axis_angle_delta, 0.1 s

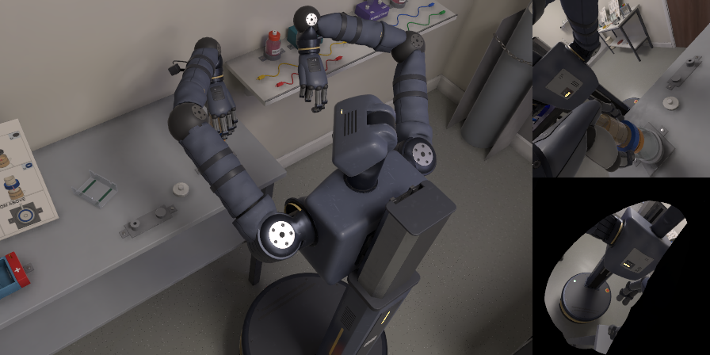R 370 -130 1062, 0 0 -100, -94 34 0, 44, tips 15 18 125, 23 76 125, 6 76 125, -10 40 66, -21 39 60. L 506 113 961, 0 0 -100, 97 -22 0, 56, tips 14 -14 124, 21 -84 125, 4 -85 125, -12 -78 122, -28 -80 109. Base. Camera -382 665 2063, 47 -41 -78, -58 -81 8

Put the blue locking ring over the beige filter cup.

right position: 0.0 0.0 0.0; gripper: 4.4; thumb: 0.0 0.1 -0.1; index: 0.0 0.0 0.0; middle: 0.0 0.0 0.0; ring: 0.0 0.0 0.0; little: 0.0 0.0 -0.1
left position: -0.2 0.1 0.0; rotation: 0.00 0.00 1.00 25.5; gripper: 6.2; thumb: 0.1 0.4 0.0; index: -0.1 -0.4 0.0; middle: 0.0 -0.4 0.0; ring: 0.0 -0.5 0.0; little: 0.0 -0.5 0.0
base: 0.0 0.0 0.0
